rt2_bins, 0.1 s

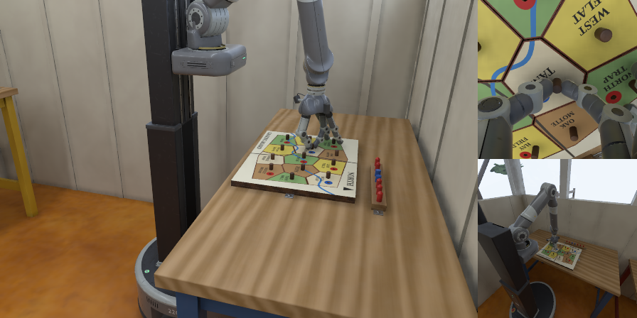R 466 -65 43, 2 1 -100, 67 74 2, 7, tips 0 -17 175, 30 95 176, 0 13 178, -30 101 174. Base. Camera 586 -1352 517, -27 88 -39, 96 29 1

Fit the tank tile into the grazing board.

0 128 128 128 128 128 128 255 128 125 129 128 128 128 128 133 130 128 126 130 128 128 128
